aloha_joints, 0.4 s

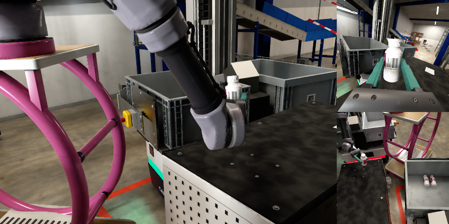R joints 39 87 32 87 33 77 -5, 799 -5 853, 15 99 -1, 98 -15 10, 44. Camera 755 -798 1073, -17 93 -31, 98 17 -5
[0.678, 1.517, 0.556, 1.515, 0.575, 1.346, -0.084, 0.55]

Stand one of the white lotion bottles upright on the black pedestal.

[0.825, 1.607, 0.581, 1.488, 0.702, 1.362, -0.157, 0.46]
